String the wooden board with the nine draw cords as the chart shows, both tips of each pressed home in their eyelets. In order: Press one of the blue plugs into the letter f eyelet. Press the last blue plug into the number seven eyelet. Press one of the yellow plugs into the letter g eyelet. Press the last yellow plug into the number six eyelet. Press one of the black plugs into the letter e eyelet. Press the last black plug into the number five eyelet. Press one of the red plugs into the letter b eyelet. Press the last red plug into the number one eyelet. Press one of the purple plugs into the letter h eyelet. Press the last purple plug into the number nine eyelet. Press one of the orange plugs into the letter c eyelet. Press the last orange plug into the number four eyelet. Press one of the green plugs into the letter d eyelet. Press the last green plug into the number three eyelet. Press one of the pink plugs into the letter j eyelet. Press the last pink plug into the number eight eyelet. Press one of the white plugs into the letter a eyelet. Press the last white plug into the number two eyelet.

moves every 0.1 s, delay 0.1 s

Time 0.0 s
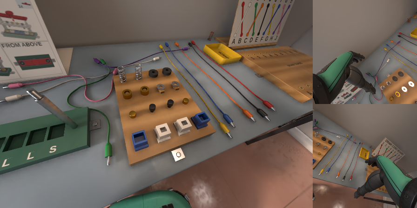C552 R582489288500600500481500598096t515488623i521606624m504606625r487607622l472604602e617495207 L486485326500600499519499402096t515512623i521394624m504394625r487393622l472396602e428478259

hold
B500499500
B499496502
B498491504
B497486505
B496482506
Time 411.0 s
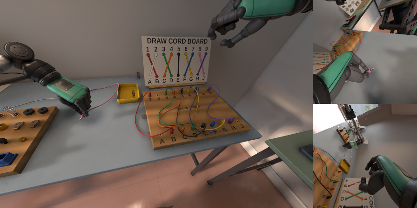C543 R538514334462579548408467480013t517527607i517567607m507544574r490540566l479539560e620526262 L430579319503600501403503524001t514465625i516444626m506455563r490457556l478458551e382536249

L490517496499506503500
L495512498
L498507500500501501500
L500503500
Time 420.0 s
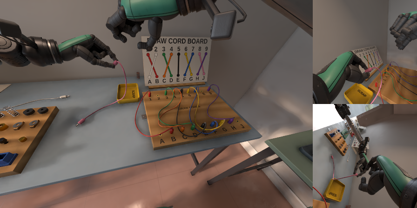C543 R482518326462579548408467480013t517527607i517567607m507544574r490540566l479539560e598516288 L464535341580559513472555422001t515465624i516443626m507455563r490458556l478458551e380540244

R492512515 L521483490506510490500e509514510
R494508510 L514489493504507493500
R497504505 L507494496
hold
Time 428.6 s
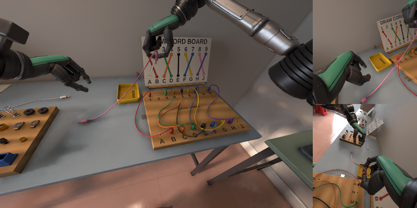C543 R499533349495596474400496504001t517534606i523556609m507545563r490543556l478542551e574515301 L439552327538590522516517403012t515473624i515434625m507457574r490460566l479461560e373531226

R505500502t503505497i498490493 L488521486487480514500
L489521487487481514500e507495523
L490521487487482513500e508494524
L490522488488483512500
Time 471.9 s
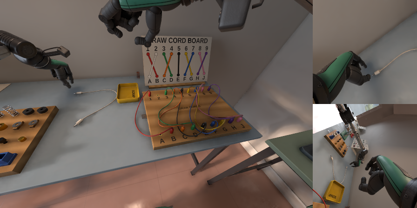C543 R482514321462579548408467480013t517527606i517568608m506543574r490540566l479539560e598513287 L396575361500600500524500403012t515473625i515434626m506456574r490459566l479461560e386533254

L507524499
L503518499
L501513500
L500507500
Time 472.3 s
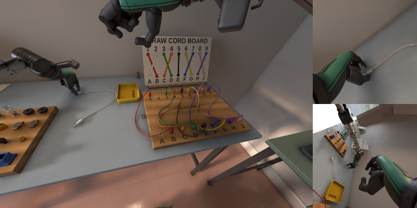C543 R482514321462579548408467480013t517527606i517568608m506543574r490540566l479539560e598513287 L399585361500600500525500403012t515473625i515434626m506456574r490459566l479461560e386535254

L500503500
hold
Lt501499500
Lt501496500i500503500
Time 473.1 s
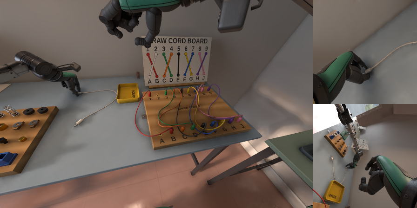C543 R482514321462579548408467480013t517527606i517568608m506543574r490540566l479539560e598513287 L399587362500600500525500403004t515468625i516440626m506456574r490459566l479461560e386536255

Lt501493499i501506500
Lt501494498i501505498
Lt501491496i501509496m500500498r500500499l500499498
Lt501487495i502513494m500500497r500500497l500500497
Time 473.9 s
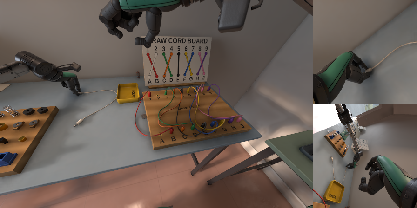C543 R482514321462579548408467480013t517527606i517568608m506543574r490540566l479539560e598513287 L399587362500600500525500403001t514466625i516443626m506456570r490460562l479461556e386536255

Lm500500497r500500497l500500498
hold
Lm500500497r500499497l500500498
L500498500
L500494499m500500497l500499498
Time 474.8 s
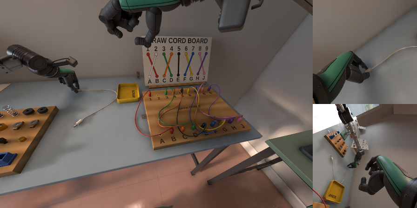C543 R482514321462579548408467480013t517527606i517568608m506543574r490540566l479539560e598513287 L402580361503600502522502403001t515465625i516443626m506456564r490458557l478459551e385535253

L529470487508512488500
L535470485509514486500e489498481
L538470484510515484500e490499481
L539470484510516483500
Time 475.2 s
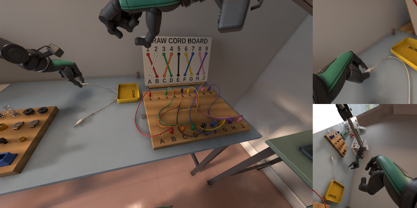C543 R482514321462579548408467480013t517527606i517568608m506543574r490540566l479539560e598513287 L416567355523597512505512401001t515465625i516443626m506455563r490458556l478459551e381534246

L538471483510516484500
L538471484510516484500
L539471485510516483500
L539472485510516483500
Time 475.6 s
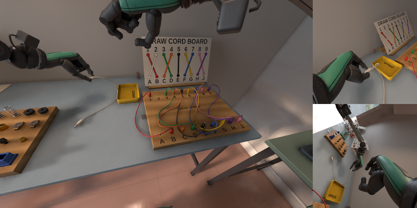C543 R482514321462579548408467480013t517527606i517568608m506543574r490540566l479539560e598513287 L434554349548586518487528405001t515465625i516443626m506455563r490458556l478459551e378536240

R499501501 L539472485510516483500
R498503504 L539471485510516483500
R496507509 L539472486510516484500
R493511514 L539472487510515484500e508517511
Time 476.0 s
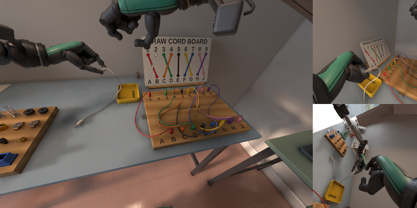C543 R481515323462579548408467480013t517527606i517568608m506543574r490540566l479539560e598513288 L452541343571569516474546415001t515465625i516443626m506455563r490458556l478459551e378541240

R491514517 L536475488509514485500e510518513
R491515518 L531477489508513486500e512519514
R493513515 L523483492506510490500
R495508511 L516489495504506493500
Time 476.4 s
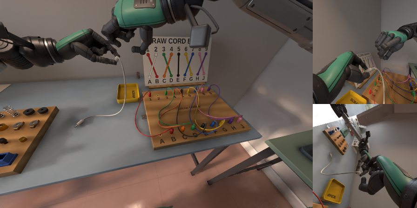C543 R477521330462579548408467481013t517527606i517568608m506543574r490540566l479539560e595515291 L467530337586551508470562428001t515465625i516443626m506455563r490458556l478459551e382548245

R497504505 L508495497
R499501502
L500499499
hold
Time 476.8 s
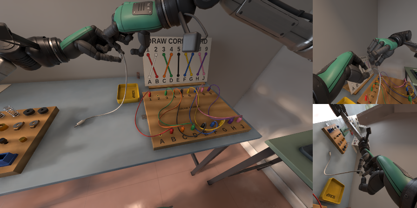C543 R476523332462579548408467480013t517527606i517568608m506543574r490540566l479539560e593516292 L470528336588547506470565431001t515465625i516443626m506455563r490458556l478459551e385551248

hold
hold
hold
hold
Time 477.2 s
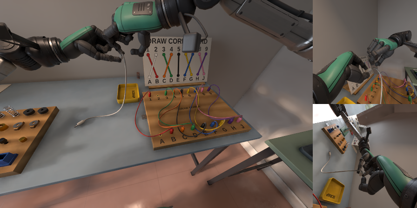C543 R476523332462579548408467480013t517527606i517568608m506543574r490540566l479539560e593516292 L470528336588547506470565430001t515465625i516443626m506455563r490458556l478459551e385551248

hold
hold
hold
hold
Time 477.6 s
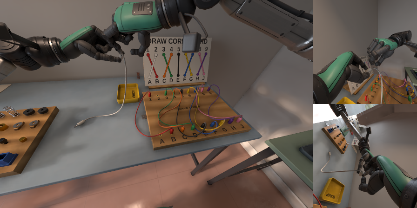C543 R476523332462579548408467480013t517527606i517568608m506543574r490540566l479539560e593516292 L470528336588547506470565430001t515465625i516443626m506455563r490458556l478459551e384551248

hold
hold
hold
hold
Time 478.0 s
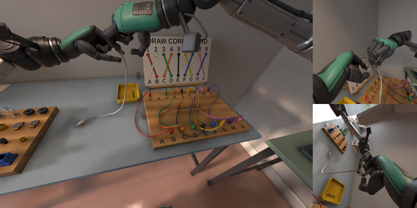C543 R476523332462579548408467480013t517527606i517568608m506543574r490540566l479539560e593516292 L470528336588547506470565430001t515465625i516443626m506455563r490458556l478459551e384551248

hold
hold
hold
hold
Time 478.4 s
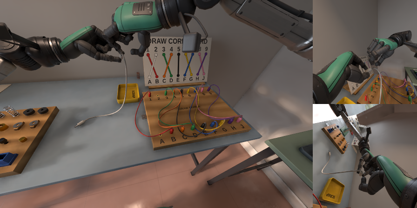C543 R476523332462579548408467480013t517527606i517568608m506543574r490540566l479539560e593516292 L470528336588547506470565430001t515465625i516443626m506455563r490458556l478459551e384551248

hold
hold
R497502501
R495504502501501501500
R492507504501503503500
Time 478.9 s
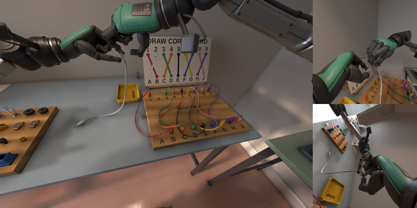C543 R475524333462579548408467481013t517527606i517568608m506543574r490540566l479539560e593517292 L470528336588547507470565430001t515465625i516443626m506455563r490458556l478459551e384551248

R490508505501504505500
R492508505500505507500e502500499
R495507504498506508500
R497505503497506508500
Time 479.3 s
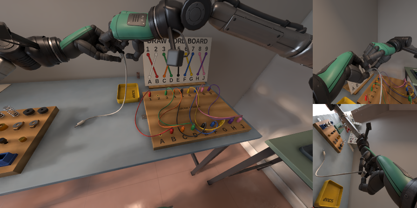C543 R472527335459575551410459487013t517527606i517568608m506543574r490540566l479539560e592517293 L470528336588547506470565430001t515465625i516443626m506455563r490458556l478459551e385551248

R498503502497505506500
hold
hold
hold
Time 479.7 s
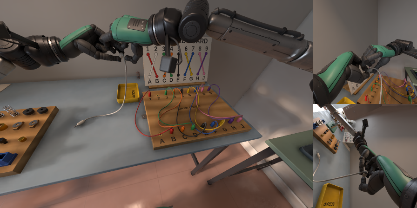C543 R471528336456574551412453493013t517527606i517568608m506543574r490540566l479539560e593517292 L470528336588547507470565430001t515465625i516443626m506455563r490458556l478459551e384551248

Rt500502500i500497499
Rt500504500i501494500
Rt500504500
Rt500503500i500495500
Rt500502500i500494500
Rt500502500i501495500
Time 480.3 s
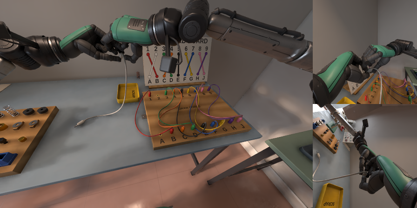C543 R471528336457574551412453493006t517531606i518562608m506543574r490540566l479539560e593518292 L470528336588547506470565430001t515465625i516443626m506455563r490458556l478459551e384551248

R500500500500500501500t500503500i501494500
Rt500498500i501494500 Lt503487496r499499500
Rt500501499i500497498
Rt501506497i501495496m500500498r500500498l500500498
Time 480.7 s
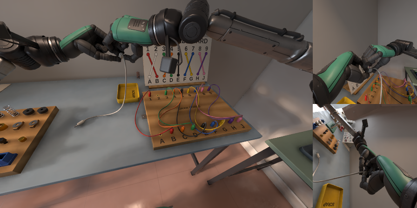C543 R471528336456574551412452493003t517532607i519557609m506543574r490540566l479539560e593518292 L470528336588547506470565430001t514465625i516443626m506455563r490457556l478459551e384551248

R500500500t501510495i501493494m500500497r500500497l501500497
Ri502492495m500500497r500500497
Rt501509496i502490495m500500497r500500497l501501497
Rm500500497r500500497
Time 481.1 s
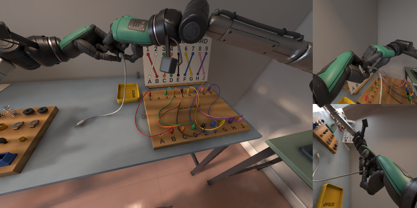C543 R471528336456574551412452493001t518534606i518557608m506543571r490540563l479539557e593518292 L470528336588547506470565430001t515466625i516443626m506455563r489457556l478459551e384551248

Rm500500497r500500497l500500498
Ri502490494m500500497r500500497l500500498
hold
Rm500500497r500501497l500501498 Lt502490497i502509497
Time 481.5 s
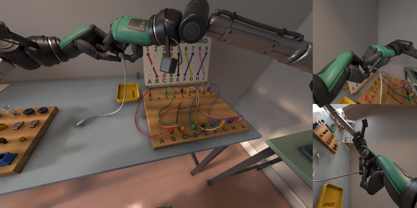C543 R471528336456574551412452493001t518534606i519557609m506543567r490540560l479540554e593518292 L470528336588547506470565430001t515466625i516443626m506455563r489457556l478459551e384551248

Lt500497499i500503499
Lt500501500i500499500
Rm500501498r499501499l500501499 Li499498500
Lt500501500i500498500
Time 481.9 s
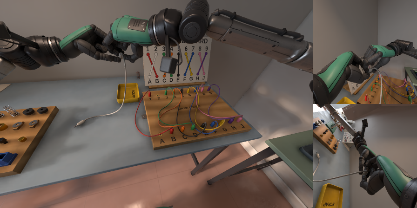C543 R471528336456574551412452493001t518534606i520557609m506543564r491541557l479541552e593518292 L470528336588547507470565430003t515467625i516443626m506455563r489457556l478459551e384551248

Lt500502500i499497500
Rr500502499 Lt500505500i499494500m500500502r500501501l500501501
Lt500505500i499493500m500499504r500500503l501503503
Lt501503500m500500505r500502506l501501505
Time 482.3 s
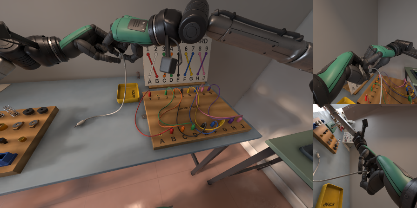C543 R471528336456574551412452493002t518534606i520557609m506544563r490542556l478542551e593518292 L470527336588547506470565430010t515471625i515438626m506455564r490458557l478459551e384551248

Lm500502507r500501503l501501504
Lt500499500r501503504
Lm500501504r500502503l500500503
Lt500499499r500501503
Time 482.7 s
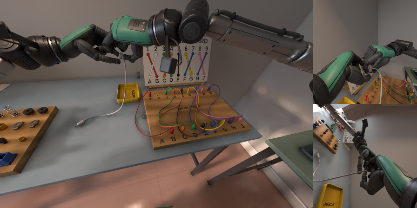C543 R471528336456574551412452493002t518534606i520557609m506544563r490543556l478542551e593518292 L470528336588547506470565430012t515473625i515434626m507457572r490460562l479461556e384551248

Lm500500502r500500502l500500503
L500500500
Lr500499501
L499502502r500499501
L496505507
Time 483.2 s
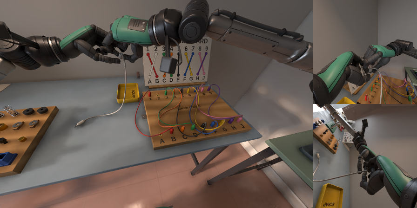C543 R471528336456574551412452493002t518534606i520557609m506544563r490543556l478542551e593518292 L470528336588547506470565430011t515472624i515434626m507457574r490460565l478461559e385551248

L493508512
L489509515
L486508515
L485503511
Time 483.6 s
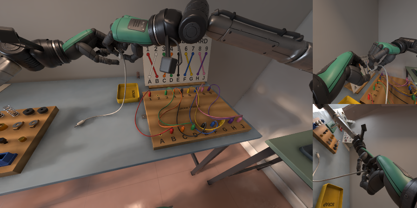C543 R471528336456574551412452493002t518534606i520557609m506544563r490543556l478542551e593518292 L467531341588547506470565430011t515472624i515434626m507457574r490460566l478461559e387553250

L487499506
L492498502
L497499500501500500500
hold
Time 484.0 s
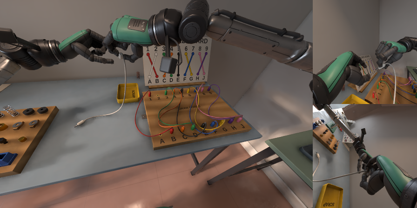C543 R471528336456574551412452493002t518534606i520557609m506544563r490543556l478542551e593518292 L462531344588547506470565430011t515472624i515434626m507457574r490460566l478461559e388554251

hold
L496497500
L490494499
R503500501498500498500 L484494496498498502500e491490492
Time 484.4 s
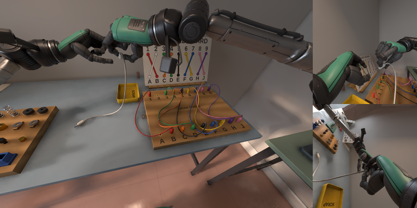C543 R471528336456574551412452493002t518534606i520557609m506544563r490543556l478542551e593518292 L461531344588547507470566431011t515472624i515434626m507457574r490460566l478461559e387554251

R507500504494499496500 L480496494496495503500e486486485
R512500507489499494500 L479500490494491506500
R517501510485498492500 L481507487492487509500
R521503512481497490500 L485514485489484512500
